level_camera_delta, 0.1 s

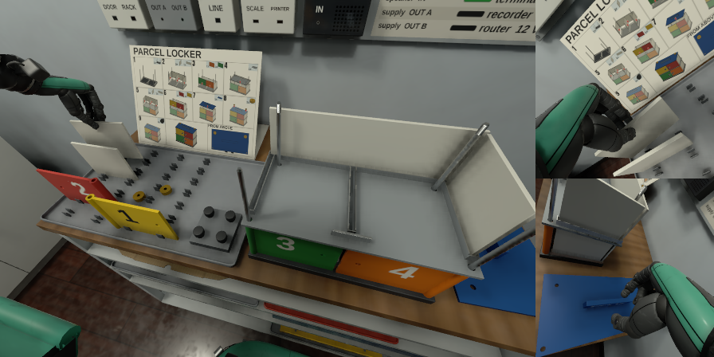R 488 277 184, 0 100 0, -70 0 71, 16, tips 15 25 125, 15 69 125, 6 43 74, -10 40 66, -21 39 59. L -448 307 488, 0 100 1, -29 1 -96, 1, tips 16 -37 125, 21 -54 126, 4 -52 126, -12 -49 122, -27 -49 109. Base. Head 15 40. Camera 479, -3 74 67, 100 4 0

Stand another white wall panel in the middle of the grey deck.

R500500500500500500499t500500500i500500500m500500500r500500500l500500499 L501444501500500500499t500486496i499509497m500503499r500501500l500500500 B500500500
